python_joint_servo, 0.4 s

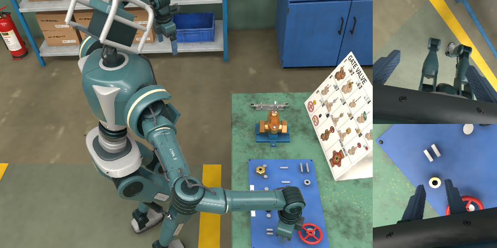R joints 104 107 -116 80 -92 77 -149, 236 -676 38, 0 0 -100, 83 55 0, 33. L joints 111 48 -79 126 -63 102 -98, 314 161 287, 0 0 -100, 0 -100 0, 110. Torso joints 373. Base. Camera -250 -1054 1196, 31 62 -72, 84 -53 -9
right.servo_j([1.815, 1.862, -2.022, 1.394, -1.604, 1.346, -2.605])
right.gripper.move(0.033)
left.servo_j([1.930, 0.839, -1.379, 2.198, -1.098, 1.788, -1.705])
left.gripper.move(0.110)
torso.move(0.373)
base.move(0.000, 0.000, 0.000)

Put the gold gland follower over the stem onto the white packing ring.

right.servo_j([1.822, 1.851, -2.077, 1.382, -1.592, 1.300, -2.604])
left.servo_j([1.933, 0.838, -1.377, 2.194, -1.094, 1.791, -1.706])
torso.move(0.371)
